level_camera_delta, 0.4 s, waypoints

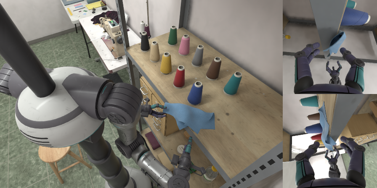R 129 599 252, 37 23 90, -9 97 -21, 40, tips 0 -26 96, 8 26 97, -8 26 97. L 53 626 418, 99 3 -15, 3 -100 0, 39, tips 0 26 96, 8 -25 96, -8 -25 97. Camera 613, -6 77 64, 100 8 0

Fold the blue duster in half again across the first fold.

R500500500500501500500t500500500i500500500m500500500 L505499499500500500501t500500500i500500500m500499500
